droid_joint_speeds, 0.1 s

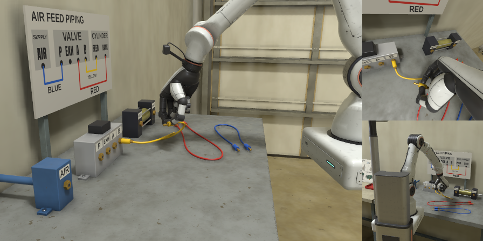R joints 20 16 116 -14 33 42, 590 -149 937, 2 41 -91, 48 -80 -35, 0, tips 25 51 154, 27 80 156, 9 64 89, -14 61 80, -31 59 72. Torso joints 543. Camera 588 891 1232, -2 -97 -26, -100 2 1

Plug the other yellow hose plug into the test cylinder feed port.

[0.02, 0.12, -0.13, -1.09, 0.21, 1.77, 1.00, 0.000, 0.000, 0.000, 0.000, 0.000, 0.000, 0.000, 0.000, 0.000, 0.000, 0.000, 0.000, 0.000, 0.000, 0.000, 0.000]
